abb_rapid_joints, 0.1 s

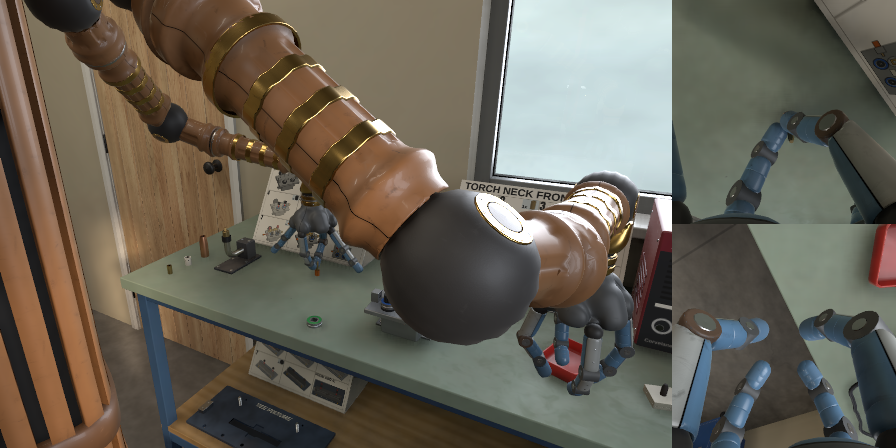R joints 85 57 -98 96 57 -86 63, 566 -541 128, 0 1 -100, 66 -75 0, 50, tips 0 -35 179, 35 0 179, 0 35 179, -35 0 179. L joints 53 53 -109 96 50 -78 -104, 587 193 37, 0 -1 -100, 92 38 0, 0, tips 0 8 179, 142 0 162, 0 -8 179, -143 0 161. Torso joints 581. Base. Camera -91 -793 606, 57 74 -35, 79 -61 -1
T_ROB_R: MoveAbsJ [84.9,57.3,-98.0,95.7,56.8,-86.0,62.9], vmax, fine, tool0;
T_ROB_R: g_MoveTo 49.7;
T_ROB_R: Set_thumb [0.0,-34.5,178.7];
T_ROB_R: Set_index [34.5,0.0,178.9];
T_ROB_R: Set_middle [0.3,34.8,178.7];
T_ROB_R: Set_ring [-34.9,0.1,178.7];
T_ROB_L: MoveAbsJ [53.3,53.1,-109.3,96.4,50.4,-78.2,-103.9], vmax, fine, tool0;
T_ROB_L: g_MoveTo 0.0;
T_ROB_L: Set_thumb [0.0,8.4,178.6];
T_ROB_L: Set_index [141.5,0.0,161.6];
T_ROB_L: Set_middle [0.0,-8.5,178.7];
T_ROB_L: Set_ring [-142.7,0.0,160.6];
Set_torso [580.6];
Set_base [0.0,0.0,0.0];

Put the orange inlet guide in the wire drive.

T_ROB_R: g_MoveTo 49.8;
T_ROB_R: Set_thumb [0.0,-33.8,178.7];
T_ROB_R: Set_index [34.6,0.1,178.8];
T_ROB_R: Set_middle [1.0,34.0,179.0];
T_ROB_R: Set_ring [-34.3,0.9,178.9];
T_ROB_L: MoveAbsJ [52.1,52.9,-108.6,95.8,50.3,-78.4,-103.4], vmax, fine, tool0;
T_ROB_L: Set_thumb [0.0,7.1,178.4];
T_ROB_L: Set_index [140.8,0.0,161.3];
T_ROB_L: Set_middle [0.0,-4.9,177.2];
T_ROB_L: Set_ring [-140.7,0.0,161.6];
Set_base [0.1,-0.1,0.0];
